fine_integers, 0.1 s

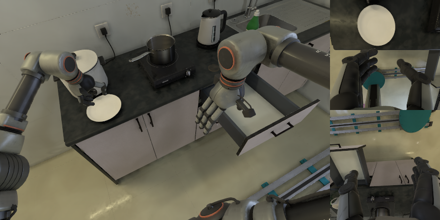R 323 -441 1137, 0 0 -100, 0 100 0, 126, tips 0 -75 145, 23 74 147, 0 74 147, -23 74 147. L 699 -79 1076, 24 -14 -96, -6 -99 13, 46, tips 0 38 145, 23 -25 147, 0 -25 147, -23 -25 147. Base. Camera 93 -172 1605, 58 -20 -79, -44 -89 -9
32293,-44073,113716,-8,31413,-4,12610,0,-7529,14510,2303,7361,14675,0,7361,14675,-2303,7361,14675,69920,-7944,107627,29800,-654,3644,4561,0,3787,14536,2303,-2544,14696,0,-2544,14696,-2303,-2544,14696,0,0,0

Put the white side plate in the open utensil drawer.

32278,-44095,113708,-5,31421,-8,12610,0,-7528,14510,2303,7361,14675,0,7361,14675,-2303,7361,14675,72869,-7566,105252,29253,-775,4655,3064,0,2587,14536,2303,-2152,14696,0,-2152,14696,-2303,-2151,14696,0,0,0
